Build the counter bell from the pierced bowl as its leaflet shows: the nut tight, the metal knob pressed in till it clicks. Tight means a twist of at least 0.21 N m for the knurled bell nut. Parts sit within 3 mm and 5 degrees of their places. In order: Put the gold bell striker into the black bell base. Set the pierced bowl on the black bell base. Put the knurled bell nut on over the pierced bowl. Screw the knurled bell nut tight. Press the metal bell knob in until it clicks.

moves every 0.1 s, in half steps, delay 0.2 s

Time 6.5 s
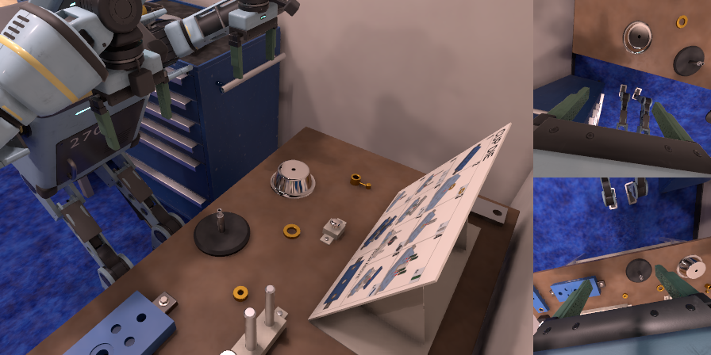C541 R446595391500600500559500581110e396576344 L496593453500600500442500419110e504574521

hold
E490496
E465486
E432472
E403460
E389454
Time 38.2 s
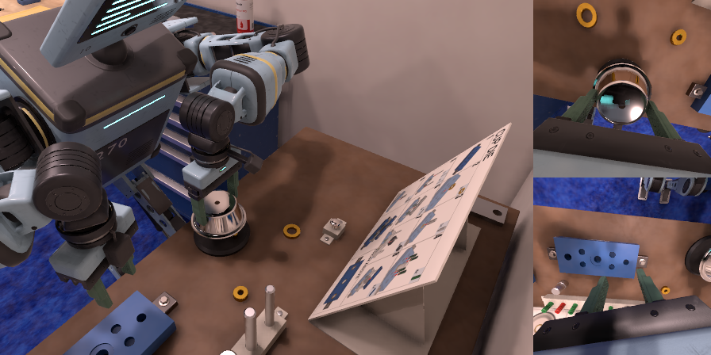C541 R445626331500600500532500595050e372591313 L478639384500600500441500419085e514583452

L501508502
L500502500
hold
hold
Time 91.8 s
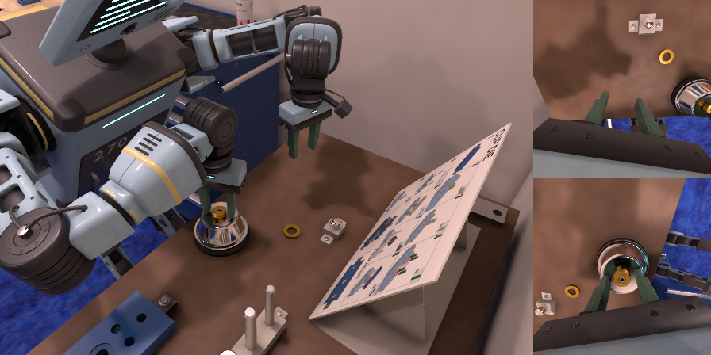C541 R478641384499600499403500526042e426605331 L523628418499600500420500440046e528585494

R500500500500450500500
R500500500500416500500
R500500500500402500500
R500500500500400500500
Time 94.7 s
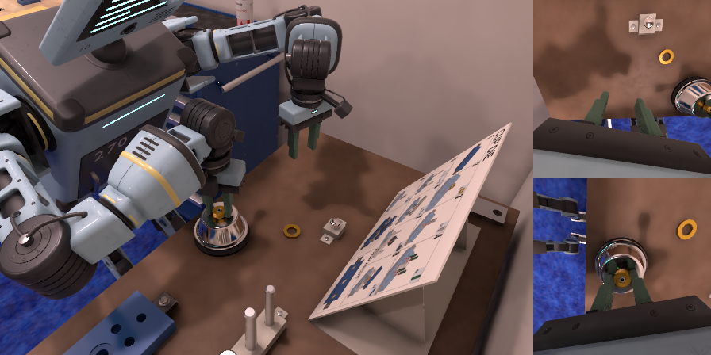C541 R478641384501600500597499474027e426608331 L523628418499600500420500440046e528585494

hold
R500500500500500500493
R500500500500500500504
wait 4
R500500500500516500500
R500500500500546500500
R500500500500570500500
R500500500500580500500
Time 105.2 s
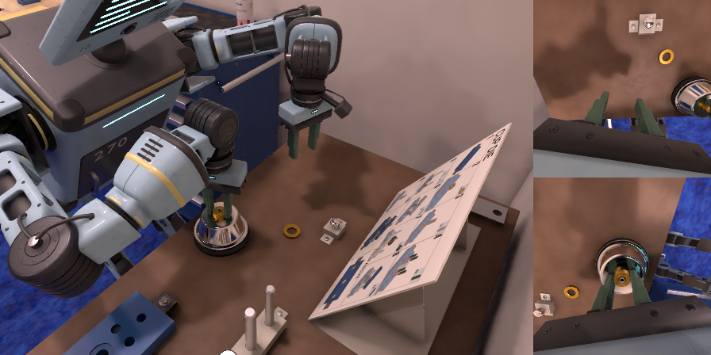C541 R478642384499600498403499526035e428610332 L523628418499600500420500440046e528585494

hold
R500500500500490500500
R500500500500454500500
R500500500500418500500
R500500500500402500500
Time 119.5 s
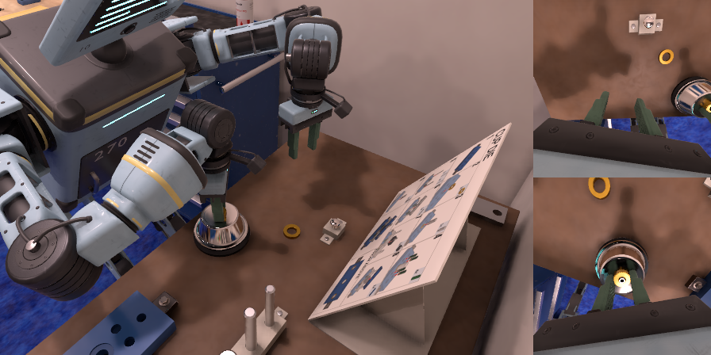C541 R478642384501600499498499400026e427611332 L523628418499600500420500440046e528585494

R500500500500516500500
R500500500500510500500
R500500500500510500500
R500500500500500500500
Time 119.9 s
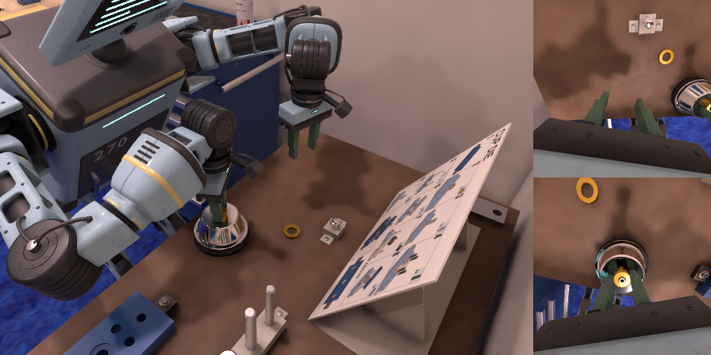C541 R478642384501600499485499401026e427611332 L523628418499600500420500440046e528585494

hold
hold
hold
hold
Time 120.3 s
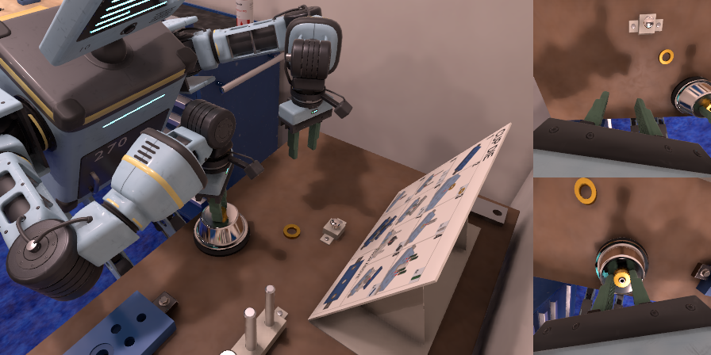C541 R478642384501600499483499402026e427611332 L523628418499600500420500440046e528585494

R500500500500498500516
hold
hold
hold
hold
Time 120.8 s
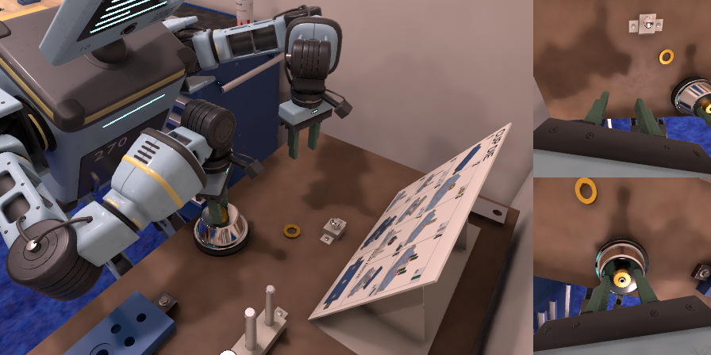C541 R478642384501600499483499401042e427611332 L523628418499600500420500440046e528585494

R500500500500500500492
R500500500501500502500e498486496
R500498500e498478496
Re494480494
hold
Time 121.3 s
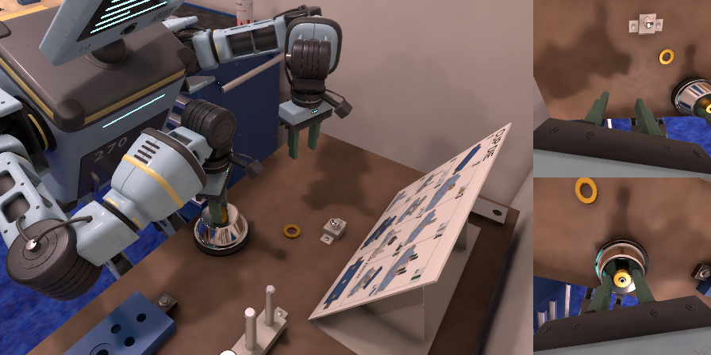C541 R478642384501600500484500401034e427610332 L523628418499600500420500440046e528586494

hold
R502500499
R502500499501500502466
hold
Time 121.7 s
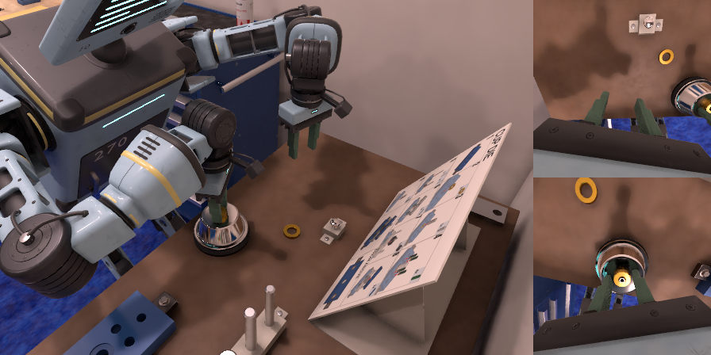C541 R478642384500600500484500401034e426607331 L523628418499600500420500440046e528585494

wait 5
R499504498
R499508498
R499510498
hold
R499508498
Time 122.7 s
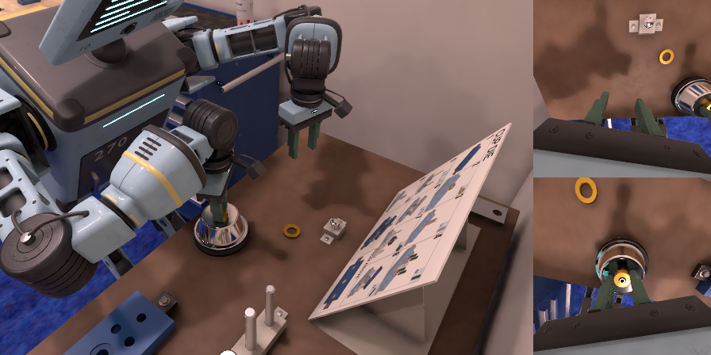C541 R479642384500600500484500401026e426608331 L523628418500600500420500440046e528585494

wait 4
R499506498500502500500
R499508498500506500500
R499508498500510500500
R499506498498512501500
R500506500498510501500
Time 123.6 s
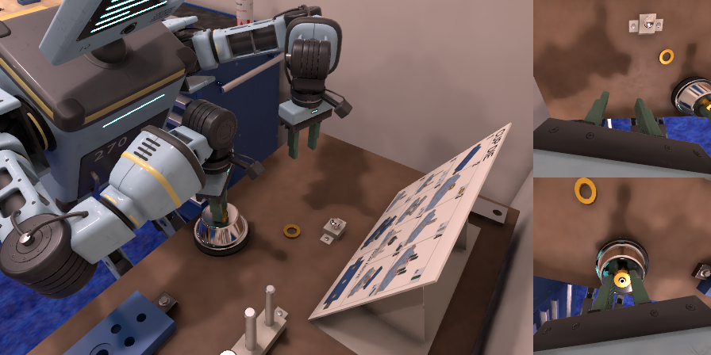C541 R479642384500600500482500402026e426608331 L523628418499600500420500440046e528585494

R500508500500508500500
R500508500500506500500
R499506498501506502500
hold
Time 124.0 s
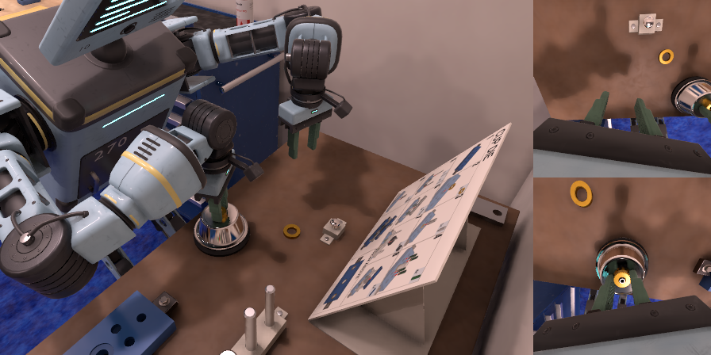C541 R478642384501600500476500403027e426608331 L523628418500600500420500440046e528585494

R500508500500504500500
R500508500500506500500
R500508500500510500500
R500506500500510500500
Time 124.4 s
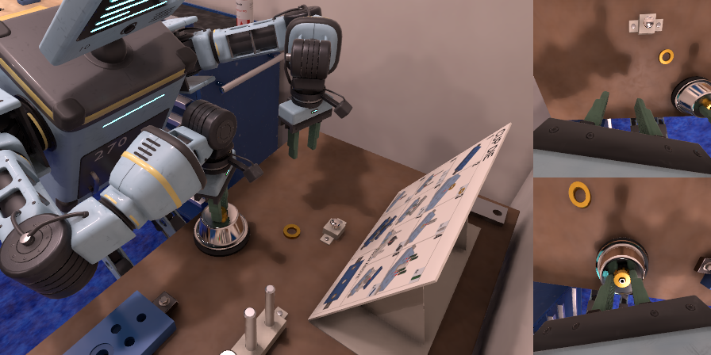C541 R478642384500600500474500403027e426608331 L523628418500600500420500440046e528585494

R500506500500510500500
R500508500501512502500
R500508500501512502500
R500506500500510500500
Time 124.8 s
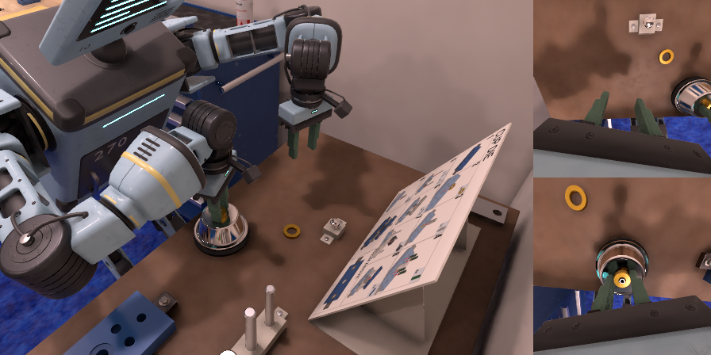C541 R478642384501600500468500405027e426608331 L523628418500600500420500440046e528585494

R500506500500510500500
R500508500500510500500
R500508500500512500500
R500506500500512500500
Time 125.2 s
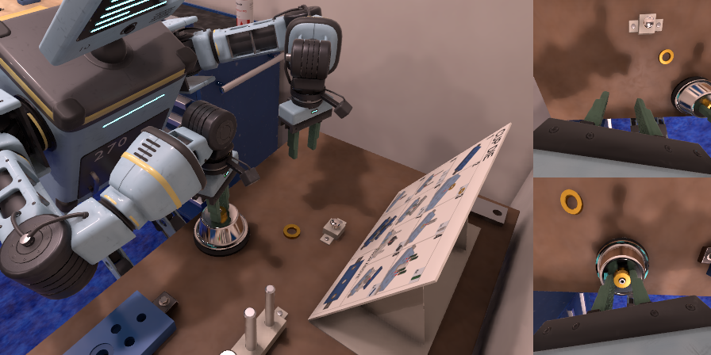C541 R478642384500600500461500408027e426608331 L523628418500600500420500440046e528585494

R500506500501510502500
R500508500501510502500
R500508500500510500500
R500506500500510500500
